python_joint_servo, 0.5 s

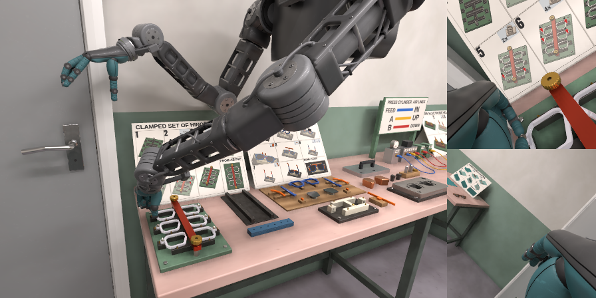R joints 18 12 -14 114 11 -72 4, 603 -163 389, 34 2 -94, 91 25 33, 96, tips 15 -12 123, 21 106 124, 4 106 125, -13 107 122. L joints 43 4 -82 47 88 -34 -61, 473 -86 29, 2 -3 -100, -9 100 -3, 0, tips 17 -35 107, 19 -54 108, 6 -43 71, -10 -41 64. Torso joints 566. Base. Camera 537 586 422, -38 -88 -27, -92 39 3
right.servo_j([0.320, 0.216, -0.240, 1.989, 0.190, -1.256, 0.076])
right.gripper.move(0.096)
right.move_thumb(0.015, -0.012, 0.123)
right.move_index(0.021, 0.106, 0.124)
right.move_middle(0.004, 0.106, 0.125)
right.move_ring(-0.013, 0.107, 0.122)
left.servo_j([0.747, 0.068, -1.438, 0.822, 1.533, -0.599, -1.065])
left.gripper.move(0.000)
left.move_thumb(0.017, -0.035, 0.107)
left.move_index(0.019, -0.054, 0.108)
left.move_middle(0.006, -0.043, 0.071)
left.move_ring(-0.010, -0.041, 0.064)
torso.move(0.566)
base.move(0.000, 0.000, 0.000)

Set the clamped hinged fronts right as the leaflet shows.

left.servo_j([0.743, 0.064, -1.434, 0.813, 1.539, -0.598, -1.084])
left.move_thumb(0.018, -0.037, 0.106)
left.move_index(0.019, -0.053, 0.108)
